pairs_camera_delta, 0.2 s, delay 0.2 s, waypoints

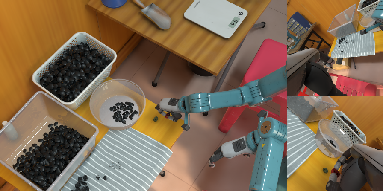R 91 83 1855, -3 49 87, -84 -48 25, 4, tips 18 33 106, 18 60 108, 7 44 65. L 281 206 1564, 3 50 87, 98 -17 6, 96, tips 15 12 123, 21 -106 124, 4 -106 125. Camera 1743, -3 -50 -87

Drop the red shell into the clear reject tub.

R: position x=-81 y=-35 z=+0 rotation rx=+0.5 ry=-3.9 rz=+0.4 grip=-4 thumb thumb_x=+0 thumb_y=+2 thumb_z=-1 index index_x=+1 index_y=-3 index_z=-2 middle middle_x=+0 middle_y=+0 middle_z=+0 | L: position x=+0 y=+0 z=+0 rotation rx=+0.0 ry=+0.1 rz=-0.1
